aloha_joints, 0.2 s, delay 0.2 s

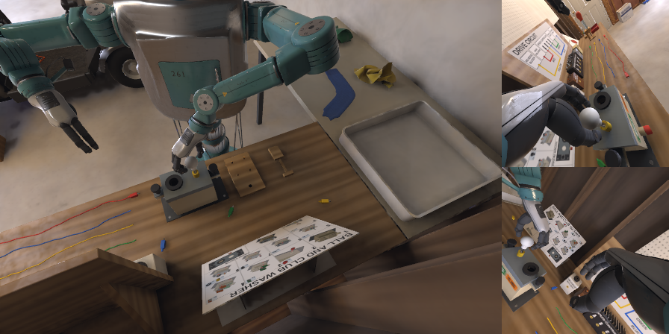R joints 87 80 -65 132 85 -57 21, 420 -241 373, 17 12 -98, 80 56 21, 46, tips 15 16 124, 24 77 125, 7 78 126. L joints 114 23 -117 119 62 -42 64, 414 -2 241, -1 1 -100, -67 74 1, 49, tips 15 -14 124, 24 -79 125, 6 -79 125. Torso joints 369. Base. Camera 817 161 863, -51 3 -86, 6 100 0
[1.993, 0.409, -2.050, 2.069, 1.075, -0.732, 1.111, 0.51, 0.015, -0.014, 0.124, 0.024, -0.079, 0.125, 0.006, -0.079, 0.125, 1.525, 1.400, -1.141, 2.307, 1.478, -0.999, 0.369, 0.48, 0.015, 0.016, 0.124, 0.024, 0.077, 0.125, 0.007, 0.078, 0.126, 0.369, 0.000, 0.000, 0.000]

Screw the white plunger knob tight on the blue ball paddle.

[1.931, 0.188, -1.938, 2.056, 1.044, -1.380, 1.990, 0.51, 0.015, -0.014, 0.124, 0.024, -0.079, 0.125, 0.006, -0.079, 0.125, 1.523, 1.399, -1.142, 2.307, 1.476, -0.997, 0.369, 0.49, 0.015, 0.016, 0.124, 0.024, 0.078, 0.125, 0.007, 0.078, 0.125, 0.370, 0.000, 0.000, 0.000]
